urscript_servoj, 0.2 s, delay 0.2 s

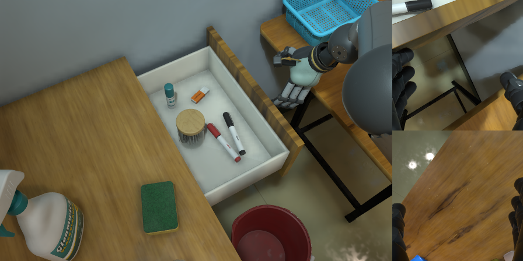R joints 137 -13 -125 57 -84 62 57, 559 41 1031, 0 0 -100, 0 100 0, 126, tips 0 -75 145, 23 74 147, 0 74 147, -23 74 147. L joints -43 129 18 92 -61 -2 -42, 555 598 801, 18 45 -88, 92 24 31, 105, tips 0 62 145, 23 -59 147, 0 -60 147, -23 -61 147. Torso joints 542. Camera -4 633 1496, 46 16 -88, 29 -96 -3
servoj([2.3888, -0.2214, -2.1862, 0.9878, -1.4703, 1.0825, 0.9935]) # right
rq_move(0) # right
set_thumb([0.000, -0.075, 0.145]) # right
set_index([0.023, 0.074, 0.147]) # right
set_middle([0.000, 0.074, 0.147]) # right
set_ring([-0.023, 0.074, 0.147]) # right
servoj([-0.7564, 2.2536, 0.3168, 1.6059, -1.0669, -0.0384, -0.7290]) # left
rq_move(42) # left
set_thumb([0.000, 0.062, 0.145]) # left
set_index([0.023, -0.059, 0.147]) # left
set_middle([0.000, -0.060, 0.147]) # left
set_ring([-0.023, -0.061, 0.147]) # left
set_torso([0.542])

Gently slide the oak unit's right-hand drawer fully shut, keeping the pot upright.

servoj([2.3879, -0.2192, -2.1834, 0.9902, -1.4700, 1.0787, 0.9954]) # right
servoj([-0.5612, 2.0716, 0.1907, 1.6573, -1.1018, -0.1217, -0.8896]) # left
rq_move(41) # left
set_thumb([0.000, 0.063, 0.145]) # left
set_index([0.023, -0.062, 0.146]) # left
set_middle([0.000, -0.061, 0.147]) # left
